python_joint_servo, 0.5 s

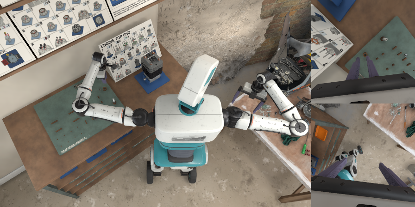R joints 73 109 -56 135 -63 105 -119, 196 -388 179, -18 10 -98, -50 -87 0, 128. L joints 110 83 -103 100 -90 93 -75, 416 492 140, 8 5 -100, -100 3 -8, 25. Torso joints 401. Base. Camera -430 190 1465, 45 -2 -89, -1 -100 2
right.servo_j([1.279, 1.896, -0.980, 2.350, -1.100, 1.828, -2.079])
right.gripper.move(0.128)
left.servo_j([1.921, 1.451, -1.793, 1.743, -1.577, 1.625, -1.309])
left.gripper.move(0.025)
torso.move(0.401)
base.move(0.000, 0.000, 0.000)

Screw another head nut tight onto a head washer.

right.servo_j([1.278, 1.895, -0.979, 2.350, -1.100, 1.829, -2.077])
left.servo_j([1.808, 1.455, -1.834, 1.536, -1.548, 1.539, -1.351])
